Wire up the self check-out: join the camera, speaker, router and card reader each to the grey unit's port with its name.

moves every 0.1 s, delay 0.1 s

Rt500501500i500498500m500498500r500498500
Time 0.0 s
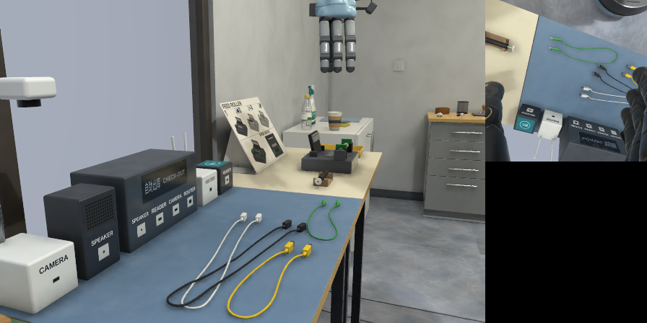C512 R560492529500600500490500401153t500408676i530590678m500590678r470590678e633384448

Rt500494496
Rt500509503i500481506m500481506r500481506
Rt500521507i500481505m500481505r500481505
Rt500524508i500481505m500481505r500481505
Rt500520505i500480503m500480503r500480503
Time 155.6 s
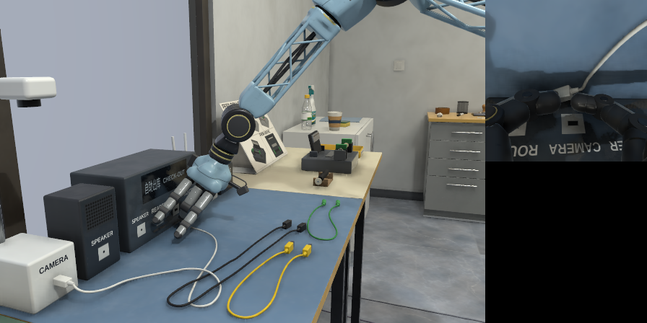C512 R465586504453588506471491405011t500482658i530623659m500515660r470623658e579444488

R499501498
R499501497
R499500496
R499500496
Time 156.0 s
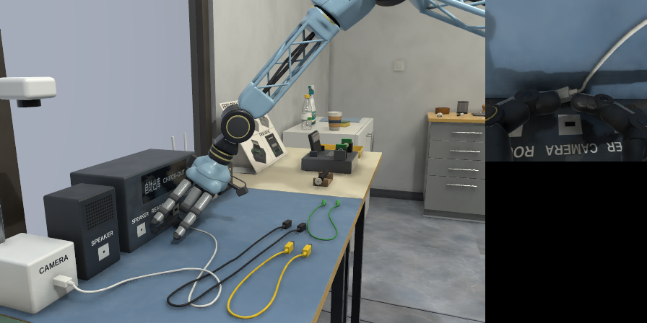C512 R465587503453588506471491405011t500482658i530623659m500515660r470623658e578444487

R498500497
R498501497
R499501497
R499500496
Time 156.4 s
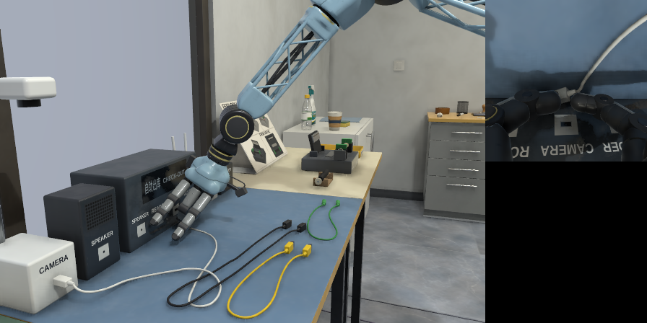C512 R464587502453588506471491405011t500482657i530623659m500515660r470623658e578444486

R498500496
Rt500500501
R499500498
hold
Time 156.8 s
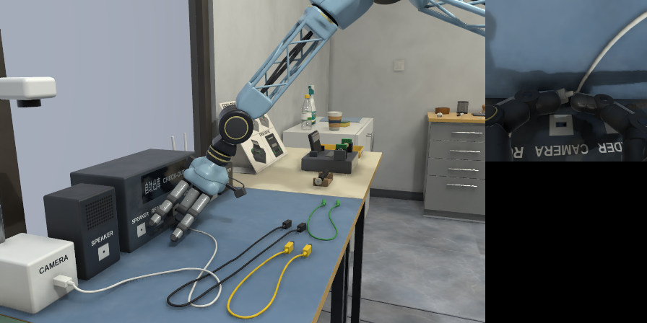C512 R464587501453588506471491405011t500482658i530623659m500515660r470623658e577443485

hold
hold
R502500499
R503500498
R505499497
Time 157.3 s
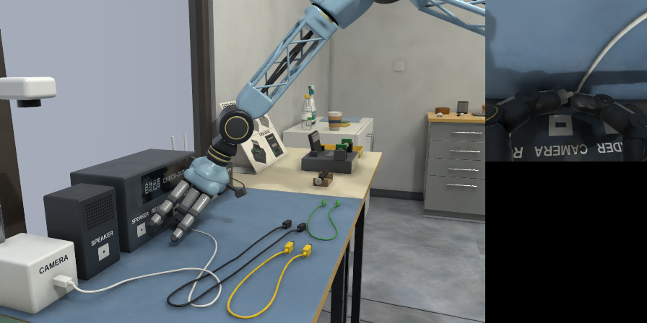C512 R464587500453588506471491405011t500482658i530623659m500515660r470623658e577443485

R506499497
R506499496
R504499495
R501499494
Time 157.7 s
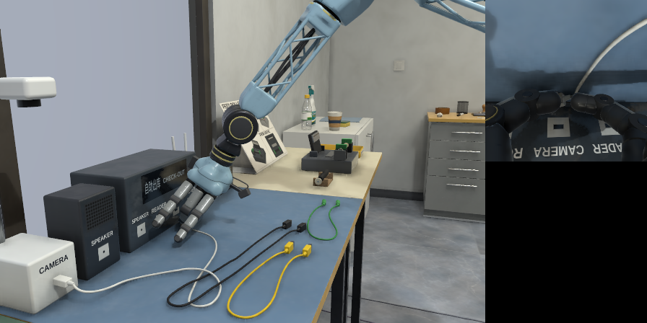C512 R466586498453588506471491405011t500482658i530623659m500515660r470623658e577441483

R499499493500501500500
R499500491499501500500
R499500490498502500500
R499500492
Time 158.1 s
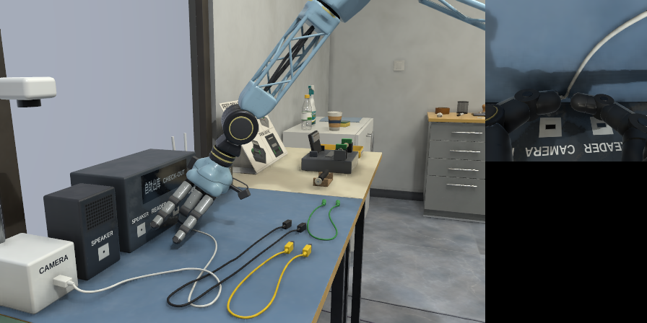C512 R466586495453588506469490405011t500482658i530623659m500515660r470623658e575439481

R498500491499502501500
R498500491499501501500
R498500491
R498500494
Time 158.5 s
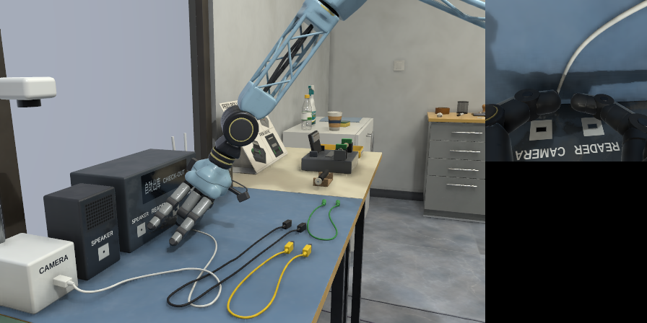C512 R465586492452588506468488406011t500482658i530623659m500515660r470623658e574438478

R498501493
R498502495
R498502497
hold
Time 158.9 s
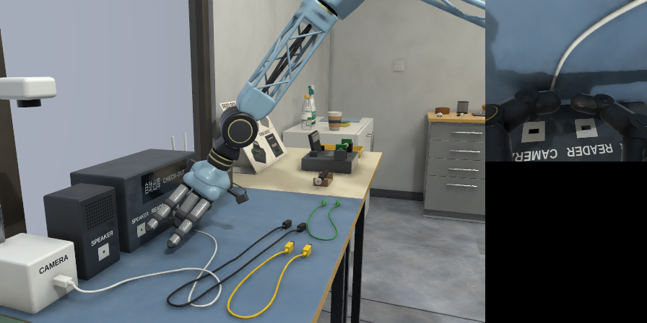C512 R465587490452588506468488406011t500482658i530623659m500515660r470623658e572438476

R500500499
hold
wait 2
R500501500
R500502500
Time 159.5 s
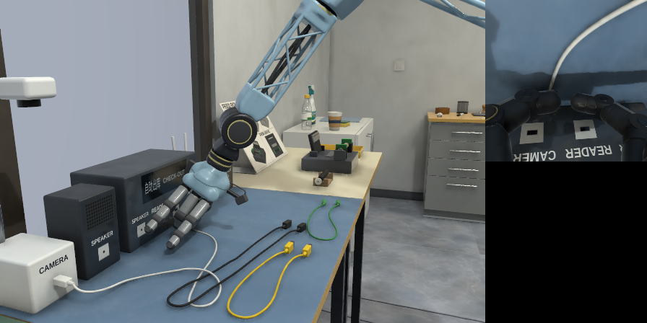C512 R465587489452588506468488406011t500482658i530623659m500515660r470623658e572438476

R500503500
R500503500
R500503500
R500503500
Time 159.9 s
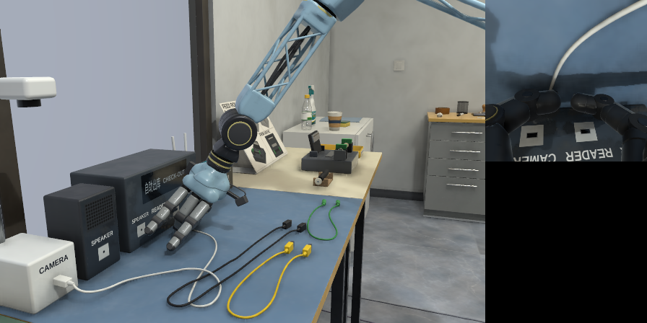C512 R465588490452588505468488406011t500482658i530623659m500515660r470623658e571439476

hold
hold
hold
R502502498
R503502498
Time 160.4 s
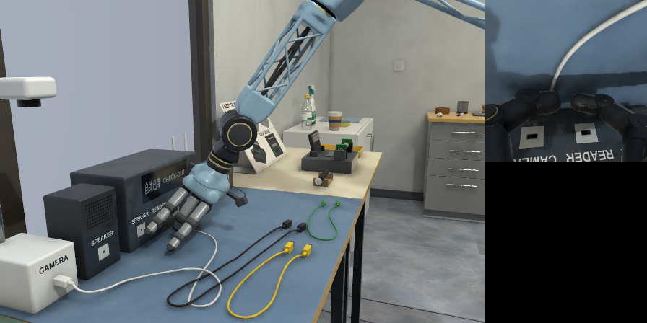C512 R465588490452588506468489406010t500482658i530623659m500515660r470623658e571439476

R505502497
R506502496
R508502496
R509502495t500499500
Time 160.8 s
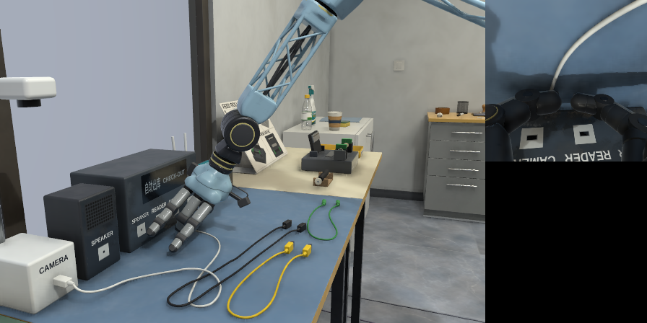C512 R466588489452587506468489406010t500482658i530623659m500515660r470623658e571438475

R509502495
R508502495
R508502495
R509502495
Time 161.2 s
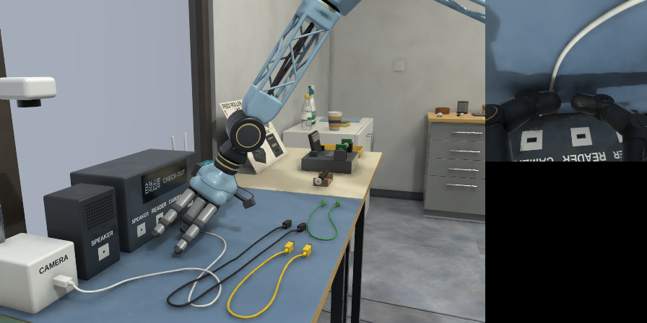C512 R469589487452587506468489406010t500482657i530623659m500515660r470623658e571436473

R509501495
R509501495
R508501496t500499501
R507501496
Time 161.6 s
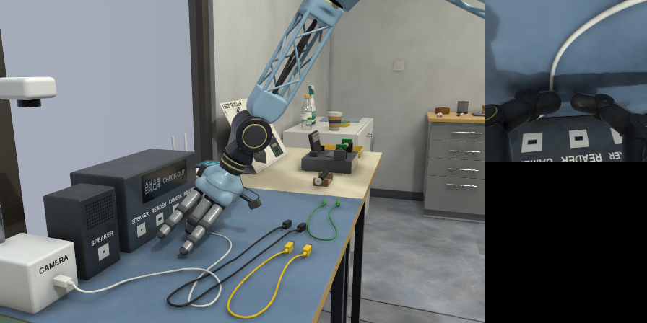C512 R473589485452587506468489406010t500482657i530623659m500515660r470623658e571433470

R506501496
R505501497
hold
Rt500500501
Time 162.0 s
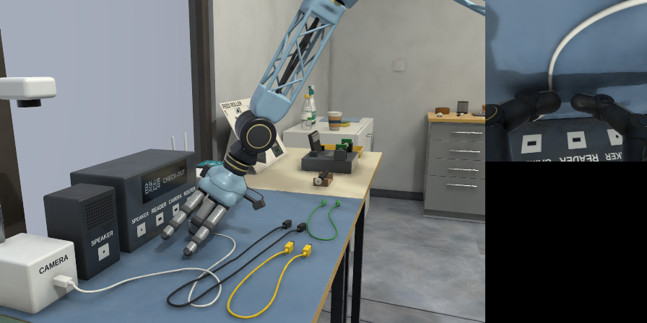C512 R474589484452588506468489406011t500482657i530623659m500515660r470623658e571432468

hold
hold
R503501500
R506502499t500499501
R510501498
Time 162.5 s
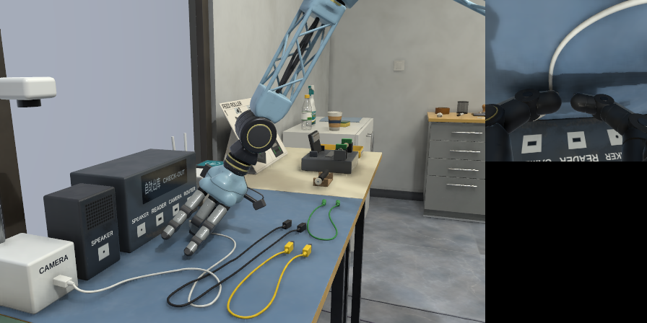C512 R475589484452588506468489406010t500482658i530623659m500515660r470623658e571431468

R513501497
R515501497t500499502
R516501497
R517501497
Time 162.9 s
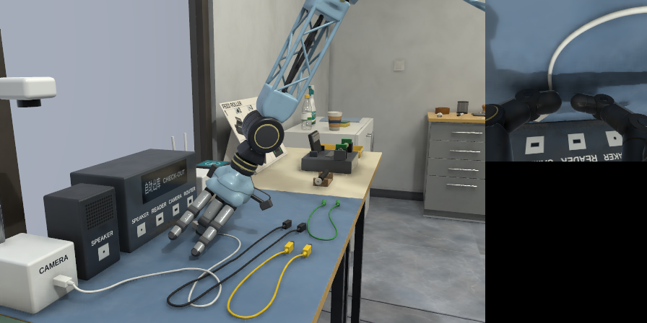C512 R480588483452588506468489406010t500483658i530623659m500515660r470623658e572428466

R517501497t500498501
R518502498
R517502498
R516502498
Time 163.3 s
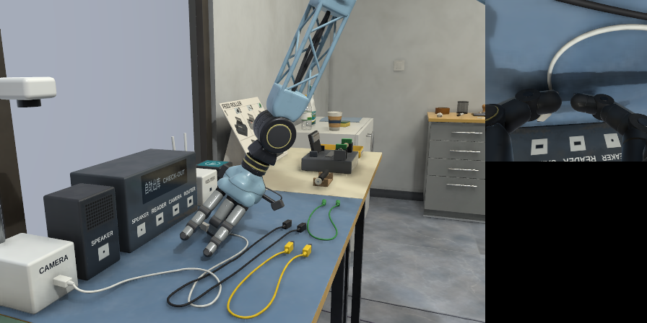C512 R486588482452587506468489406010t500482658i530623659m500515660r470623658e572426463

R515501497
R512501497t500498501
R509501498
hold
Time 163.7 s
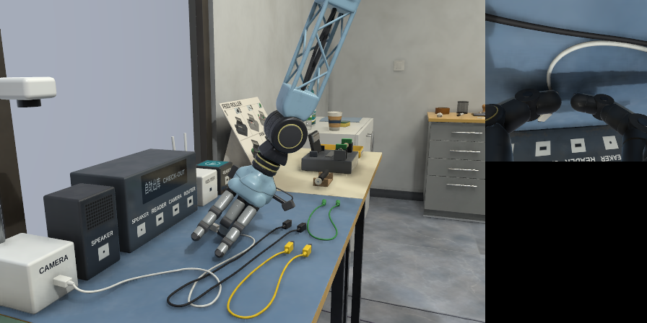C512 R491588481452587506468489406011t500482658i530623659m500515660r470623658e573424462

hold
R501502500
Rt500498500
hold
R501500500t500495500m500504500
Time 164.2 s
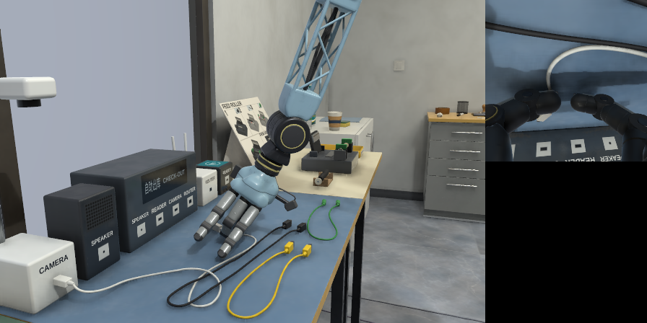C512 R492588481452588506468489406011t500482658i530623659m500515660r470623658e573424462

R501498500t500490501m500507500
R501495500t500486501m500510500
R500492500t500485500m500511500
R499491501500501500500t500489501m500512500
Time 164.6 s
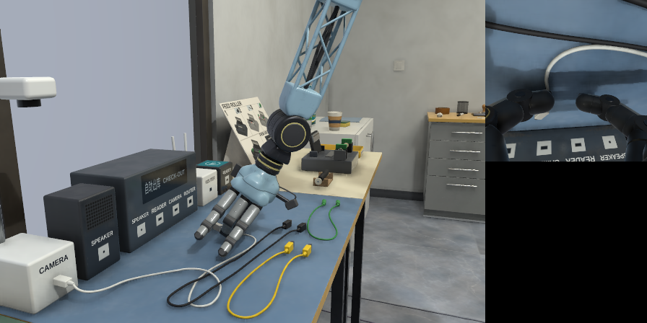C512 R492587481452588506468489406032t500470658i530623659m500525660r470623658e574422462

R499491502t500491503m500512503
R499491503500502500500t500491509m500512509
R499491506501504500500t500490513m500509512
R498492508501506499500t500491514m500506512
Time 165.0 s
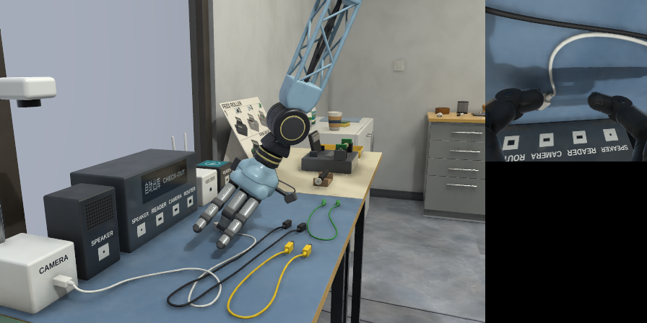C512 R492583483452588507465489407059t500458666i530623659m500540668r470623658e576420461

R497493509502507499500t500490510m500511510
R497494512502507499500t500490505m500512506
R497494512502508499500t500490502m500513503
R497496512502508499500t500489500m500512501
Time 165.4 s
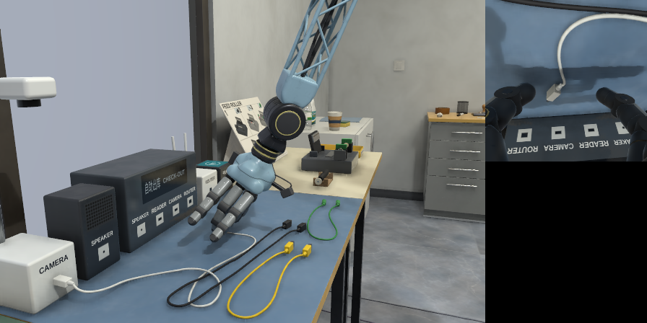C512 R491581487455588514456491411085t500445676i530623659m500553678r470623658e573419455

R498497509502506499500t500491499m500509500
R499499506502504499500t500494499
R500499503501502500500
Rt500499500
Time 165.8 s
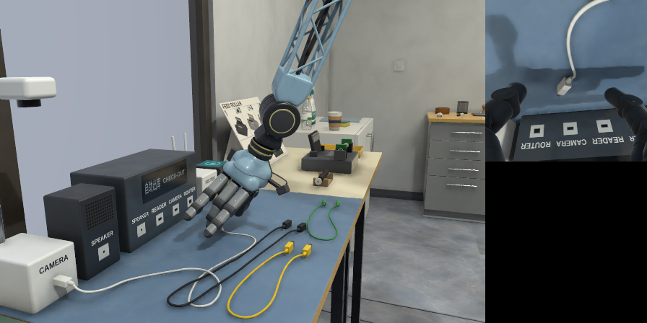C512 R491580490456588518450493414101t500437676i530623659m500561678r470623658e571418451

hold
hold
R501501504501504499500
R502501509502508498500
